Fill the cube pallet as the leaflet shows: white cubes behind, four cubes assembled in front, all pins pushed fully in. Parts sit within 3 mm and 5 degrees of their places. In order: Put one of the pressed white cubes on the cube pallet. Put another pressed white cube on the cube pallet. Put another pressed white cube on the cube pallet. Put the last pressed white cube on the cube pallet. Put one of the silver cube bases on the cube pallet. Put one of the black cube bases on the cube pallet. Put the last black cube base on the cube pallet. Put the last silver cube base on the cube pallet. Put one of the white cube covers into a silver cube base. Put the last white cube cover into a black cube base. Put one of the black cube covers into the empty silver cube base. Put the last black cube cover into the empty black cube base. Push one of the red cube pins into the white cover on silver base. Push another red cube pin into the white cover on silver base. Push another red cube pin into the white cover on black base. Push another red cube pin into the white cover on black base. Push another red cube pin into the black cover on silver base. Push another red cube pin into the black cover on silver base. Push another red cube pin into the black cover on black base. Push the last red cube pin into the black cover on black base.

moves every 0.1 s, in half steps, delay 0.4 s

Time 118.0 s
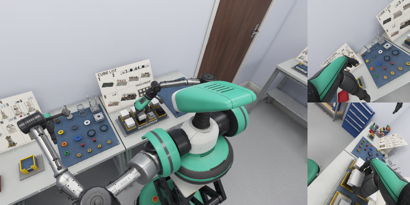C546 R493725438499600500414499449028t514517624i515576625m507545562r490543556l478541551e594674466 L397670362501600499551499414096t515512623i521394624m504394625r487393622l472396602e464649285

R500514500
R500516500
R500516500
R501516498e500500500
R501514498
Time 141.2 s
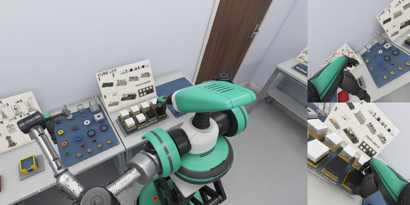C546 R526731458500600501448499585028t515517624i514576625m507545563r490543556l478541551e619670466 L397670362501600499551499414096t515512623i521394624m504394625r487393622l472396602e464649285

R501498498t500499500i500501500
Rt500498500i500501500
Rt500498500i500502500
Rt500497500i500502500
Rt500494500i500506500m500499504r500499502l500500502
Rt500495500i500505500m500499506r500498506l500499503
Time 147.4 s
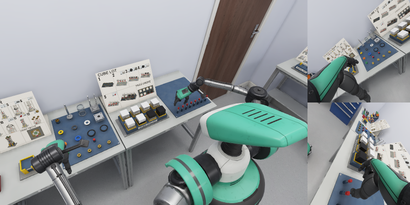C546 R561725468496599512404500473040t515509624i515584626m507544574r490540566l479539559e658669434 L422670331501600499552499415096t515512623i521394624m504394625r487393622l472396602e490649255

Rt500487498i503509498m501559527
Ri503505499m501536507
Rm501515499
hold
R500504500t500503501i501493501m500496500
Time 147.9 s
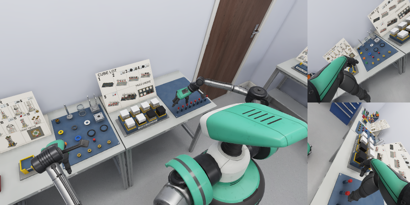C546 R561725468496599512404500473085t515492624i521603625m505579624r490540566l479539559e658669434 L422670331501600499552499415096t515512623i521394624m504394625r487393622l472396602e490649255

R500518500t500508501i500487501m500488500
R499530502t500514501i500485501m500487500
R499524502t500513500i500488500m500488500
R500510500t500511500i500488500m500488500
Rt500512500i500488500m500488500
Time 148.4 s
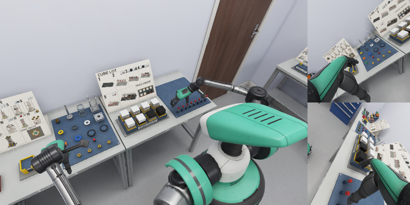C546 R561726468496599512404500473096t515489623i524602625m506602625r490540566l479539559e658669434 L422670331501600499552499415096t515512623i521394624m504394625r487393622l472396602e490649255

Rt500514500i500488500m500488500
Rt500512500i500488500m500488500
Rt500510500i500488500m500488500
Rt500510500i500495500m500493500
Rt500509500i500495500m500495500
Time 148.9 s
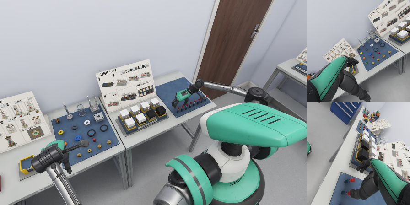C546 R561730469496599512404500473057t515509624i524581625m506582625r490540566l479539559e658671434 L422670331501600499552499415096t515512623i521394624m504394625r487393622l472396602e490649255

Rt500501500m500498500
Rt501507499i499493499m500494499r500500498l500500498
Rt500499500i500499500m501500500r500500501l500499500
Rt501509498i500497499m500497499r500500499l500500499
R502502501t499500500i500502500m500501500r500500501l500500501
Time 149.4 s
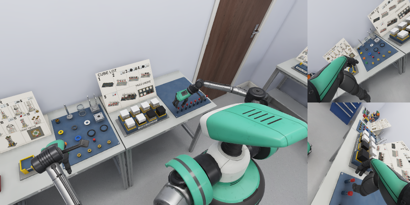C546 R561730469496599512404500473030t515524624i524569626m506569625r490540566l479539559e658671434 L422670331501600499552499415096t515512623i521394624m504394625r487393622l472396602e490649255

R501514503498500499500i500502500
R502526505r500500501
R501532503m500501501
R501526503499502502500
R500516500
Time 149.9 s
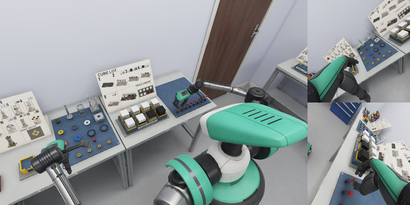C546 R561730469496599512404500473021t515529623i523565625m506566625r490540565l479539559e658671434 L422670331501600499552499415096t515512623i521394624m504394625r487393622l472396602e490649255

R500506500500500500500
hold
hold
Rm500499499
Rt500504500i500496500m500495499
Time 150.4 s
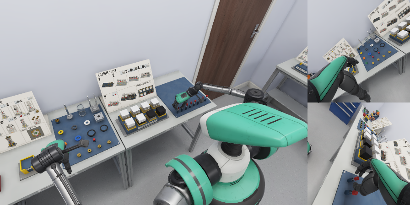C546 R561737469496599511404499473025t515527624i523567625m506567626r490540566l478539559e657674434 L422670331501600499552499415096t515512623i521394624m504394625r487393622l472396602e490649255

Rm500495500
Ri500496500
Rt500503500i500496500m500496500
Rt500503500i500496500m500495500
Ri500496500m500495500
Rt500503500i500496500m500495500
Rt500503500i500496500m500495500
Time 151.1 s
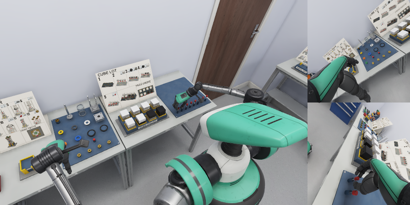C546 R561737469497599511404500473017t515531624i523563625m506562625r490540566l478539559e657674434 L422670331501600499552499415096t515512623i521394624m504394625r487393622l472396602e490649255

Rt500503500i500496500m500495500
Rt500499500i500495500m500499500
R500498500t500501500i500499500m500499499
Rt501506498i499499499m500497498r500500499
R502488501t501511497i499498498m500495498r500500497l501500497
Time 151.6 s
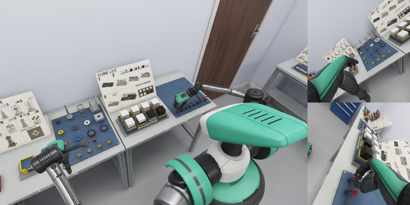C546 R561737469497599511404500473007t515534624i524557625m506555625r490540566l478539559e657674434 L422670331501600499552499415096t515512623i521394624m504394625r487393622l472396602e490649255

R502470501t501509497m500496498
R500456500t500507498i499496499r500500497
R499454497r500500497l501500498
R497460492504498500500l501500498e502480501
R491466485509496499500r500500497l500500498
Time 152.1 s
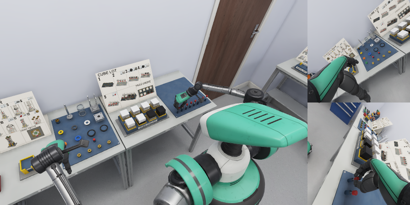C546 R561737469497599511404500473005t515535624i524556625m506554625r490540565l478539559e657674434 L422670331501600499552499415096t515512623i521394624m504394625r487393622l472396602e490649255

R480478472516490498500r500501497l500500498
R468492458523484497500
R463500449529482497500r500501498l500501498
R460502446532480496500
R461500444532480496500
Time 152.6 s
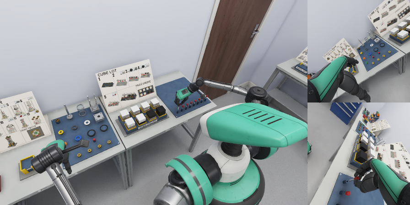C546 R560725468496599514404500472004t515536624i523556626m507554625r490540561l479539555e658669434 L422670331501600499552499415096t515512623i521394624m504394625r487393622l472396602e490650255

R461502444531480498500r500501499l500501499e473484508
R460502446531480498500
R460500446532480496500
R462504447532480496500
R461504448531480498500
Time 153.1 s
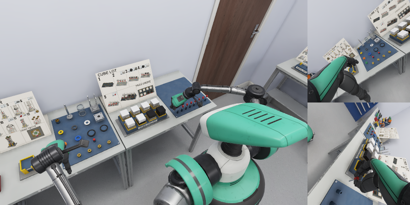C546 R551724456496592538410513458004t515536624i523556626m507554625r490541558l478540552e654667435 L422670331501600499552499415096t515512623i521394624m504394625r487393622l472396602e490649255

R461504448531480498500
R461506448532480496500
R459508450532480496500e437496505
R458508451531480498500e434496502
R459508454531480498500
